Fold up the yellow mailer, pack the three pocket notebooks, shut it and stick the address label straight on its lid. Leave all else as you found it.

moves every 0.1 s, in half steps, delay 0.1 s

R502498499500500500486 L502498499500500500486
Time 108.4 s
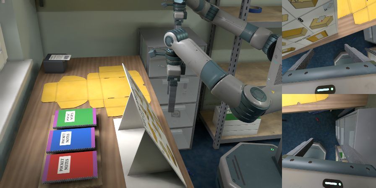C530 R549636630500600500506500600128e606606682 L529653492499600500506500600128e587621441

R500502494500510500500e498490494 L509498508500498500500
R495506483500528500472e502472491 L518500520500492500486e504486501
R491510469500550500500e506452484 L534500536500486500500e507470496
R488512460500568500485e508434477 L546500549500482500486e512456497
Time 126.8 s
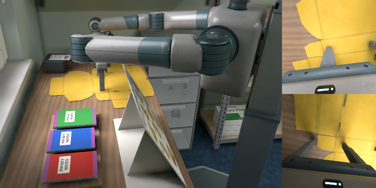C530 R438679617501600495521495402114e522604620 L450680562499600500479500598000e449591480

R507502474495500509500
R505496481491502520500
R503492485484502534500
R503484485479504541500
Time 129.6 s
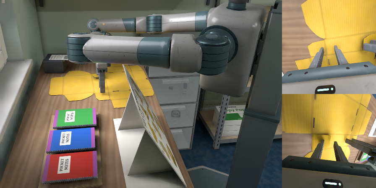C530 R442673597511587451519450415040e519607615 L450677559499600502479498598057e447590476

R489454571524500507500 L522496433511500501540
R484476581532500507500
R486510568545500510500 L507500484
R491538546557500513500
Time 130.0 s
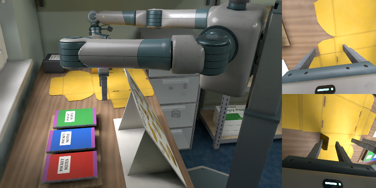C530 R440667607509593463520462410054e519600617 L453676549498600508479492597112e444588462

R497556521564500515500
R500558503562500516500
R502542496544500513500
R501524494525500508500
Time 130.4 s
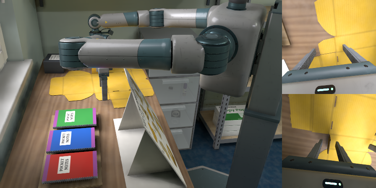C530 R439675611502600495521495402054e523600622 L453676549498600508479492597112e444588461

hold
hold
hold
hold
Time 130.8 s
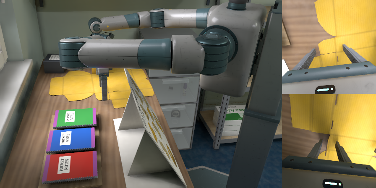C530 R439677611500600503521503402054e523601623 L453676549498600508479492597112e444588461

hold
hold
R504498499
hold
L502498499
R504498499
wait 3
R506514501 L499516498498500501500
R508528501 L498532501
R508532501 L496532511497502500500
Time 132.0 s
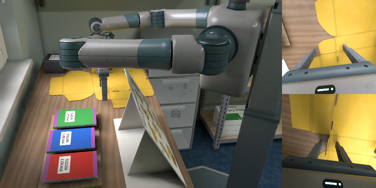C530 R439677611500600502521502402054e524601623 L453676549498600507479492597112e444589461

R506526501 L495520522
R503520500 L494506528
L494504531501500502500
L495500525500498513500
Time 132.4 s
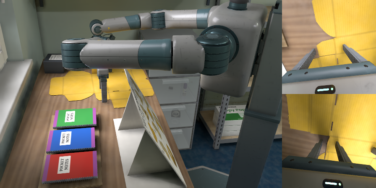C530 R440680611499600502521502402053e524603623 L453680550498600505479495598113e445591465

L497496518499498524500
R503518500504500499500 L498490510499498537500e505472535
L498484510501498546500e506466539
L498474510508496548500
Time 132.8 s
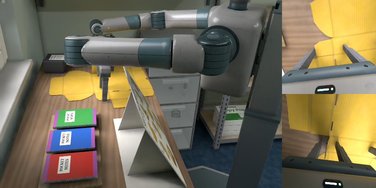C530 R440680611500600501521501402053e524603623 L452679552489599502479495598114e446589470

L498462510518494547500
L500446513532496539500
L499436514541496528500
L498432520548498520500
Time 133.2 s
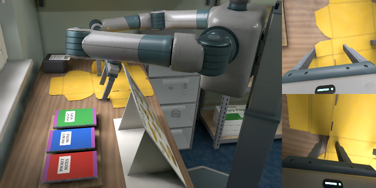C530 R440680611500600502521502402053e524603623 L452675553465593507479485597115e446584473

L496434527551500512500
L493436539550504501500
L490442545544510487500
L488454551535516476500
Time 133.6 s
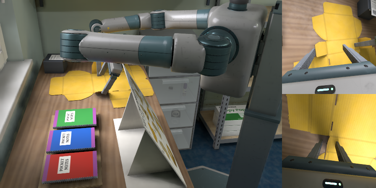C530 R440680611500600502521502402053e524603623 L452665556458586529481460590113e444583463

L486470555527522467485
L487490557522524464500
L487506557516524463478e500510487
L490528547510516474500e501520507
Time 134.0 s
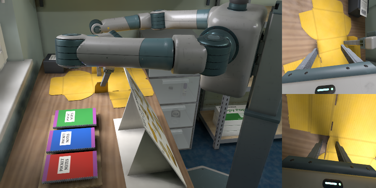C530 R440680611500600502521502402053e524603623 L450660564475585546482449584098e444584454

L491548536503510485482e502526524
L495560525499504493500
L495560519497500497486
L497554513
